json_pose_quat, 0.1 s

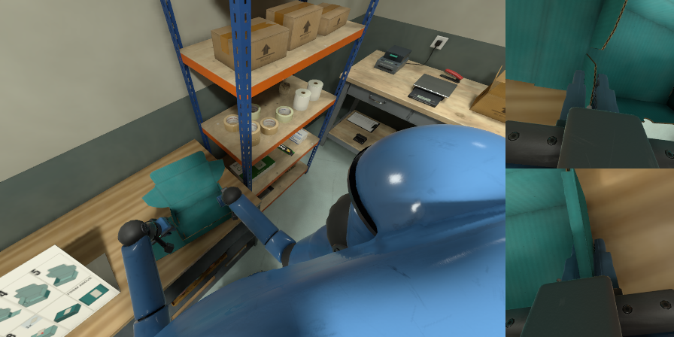R 534 -139 25, 49 2 -87, 3 -100 0, 13. L 478 129 102, 26 -23 -94, 15 -95 27, 14. Base. Camera 93 -38 872, 51 -30 -81, -51 -86 0
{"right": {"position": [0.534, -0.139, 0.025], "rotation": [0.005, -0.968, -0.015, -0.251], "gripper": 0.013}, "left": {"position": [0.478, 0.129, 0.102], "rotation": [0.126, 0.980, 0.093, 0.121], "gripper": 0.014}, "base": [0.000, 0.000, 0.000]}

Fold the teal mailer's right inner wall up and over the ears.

{"right": {"position": [0.538, -0.143, 0.023], "rotation": [0.009, -0.965, -0.032, -0.260], "gripper": 0.004}, "left": {"position": [0.466, 0.140, 0.104], "rotation": [0.187, 0.965, 0.147, 0.113], "gripper": 0.000}}
